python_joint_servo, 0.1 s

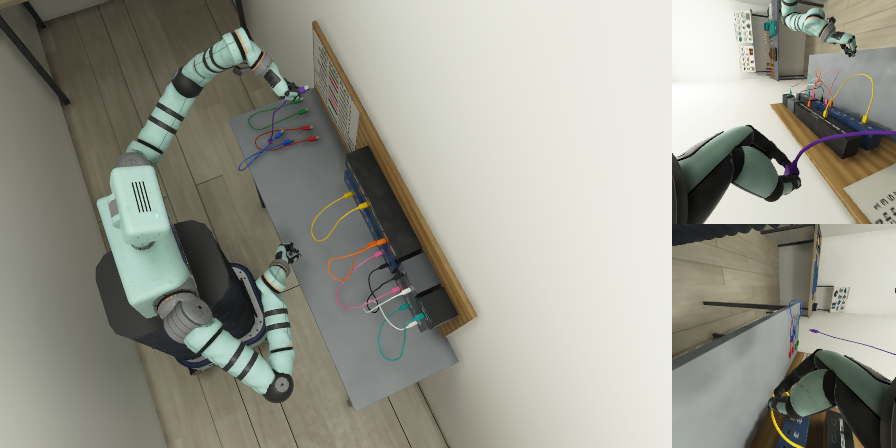R joints 41 66 -51 140 48 -55 -2, 407 -120 978, 71 -1 -70, 0 100 0, 0, tips 13 32 105, 13 47 106, 5 37 62. L joints 98 59 -32 77 127 -99 -29, 563 183 1387, 71 0 -71, 1 100 1, 3, tips 13 -28 104, 14 -50 105, 5 -38 53. Torso joints 282. Base. Camera 287 -608 2576, 16 31 -94, 91 -42 2
right.servo_j([0.708, 1.159, -0.888, 2.438, 0.831, -0.952, -0.032])
right.gripper.move(0.000)
right.move_thumb(0.013, 0.032, 0.105)
right.move_index(0.013, 0.047, 0.106)
right.move_middle(0.005, 0.037, 0.062)
left.servo_j([1.709, 1.031, -0.562, 1.342, 2.212, -1.733, -0.513])
left.gripper.move(0.003)
left.move_thumb(0.013, -0.028, 0.104)
left.move_index(0.014, -0.050, 0.105)
left.move_middle(0.005, -0.038, 0.053)
torso.move(0.282)
base.move(0.000, 0.000, 0.000)

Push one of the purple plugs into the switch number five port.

left.servo_j([1.695, 0.964, -0.589, 1.392, 2.118, -1.659, -0.472])
left.gripper.move(0.000)
left.move_thumb(0.016, -0.052, 0.094)
left.move_index(0.018, -0.027, 0.094)
